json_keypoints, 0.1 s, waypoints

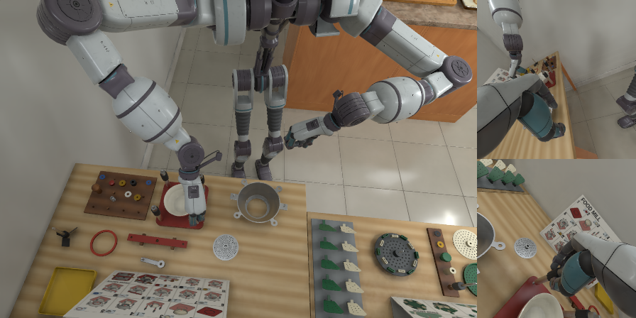R 585 -388 151, -1 -17 -99, 100 -1 -1, 16, tips 20 38 153, 33 75 154, 9 75 155. L 414 23 225, -2 -2 -100, 2 100 -2, 23, tips 21 -28 153, 22 -88 154, 9 -54 93. Base. Camera 936 -322 1113, -49 11 -87, 17 98 3
{"right": {"points": [586.6, -367.7, 269.1, 566.9, -387.7, 151.1, 603.4, -387.9, 150.6], "thumb": [20.5, 38.0, 152.9], "index": [33.3, 74.8, 153.8], "middle": [8.5, 74.9, 154.6]}, "left": {"points": [417.2, 25.4, 345.1, 414.8, 44.9, 224.8, 413.9, 1.8, 225.6], "thumb": [21.5, -27.9, 153.0], "index": [22.1, -88.5, 154.2], "middle": [8.6, -54.3, 92.9]}, "base": [0.0, 0.0, 0.000]}

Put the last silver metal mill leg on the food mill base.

{"right": {"points": [585.8, -365.9, 266.6, 573.2, -385.8, 148.4, 595.9, -386.0, 148.1], "thumb": [20.3, 49.8, 149.9], "index": [32.4, 69.2, 152.1], "middle": [8.9, 68.8, 152.2]}, "left": {"points": [417.3, 25.2, 345.3, 414.9, 44.7, 224.9, 414.0, 1.5, 225.7], "thumb": [21.6, -28.5, 153.1], "index": [21.8, -88.5, 154.2], "middle": [8.4, -54.3, 92.2]}, "base": [0.1, 0.0, 0.000]}
